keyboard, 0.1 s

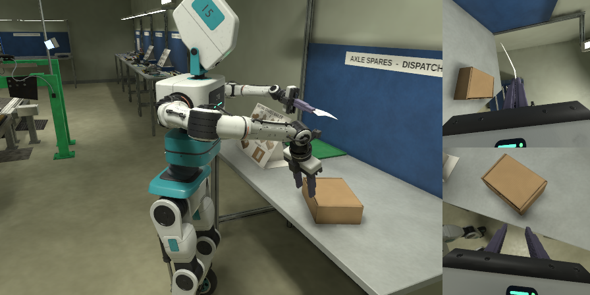R 298 525 1034, 25 90 36, 54 18 -82, 50. L 414 346 1466, 51 16 -84, 9 -99 -14, 0. Base. Camera 700, 0 34 94, 100 0 0

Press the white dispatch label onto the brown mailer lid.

L> a1 f1 s5
